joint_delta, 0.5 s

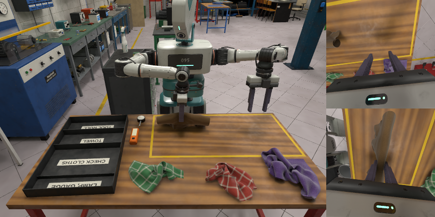R joints 100 19 -94 99 -78 88 -6, 407 -33 914, -5 0 -100, 100 -7 -5, 25. L joints 112 63 -94 103 -82 96 -139, 468 329 1002, 14 0 -99, -1 100 0, 60. Torso joints 306. Base. Camera 1299 -106 1535, -85 -2 -53, -1 100 -2

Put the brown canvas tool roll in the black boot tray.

R522508525493542537479490 L500500500501500500500500 B500500500
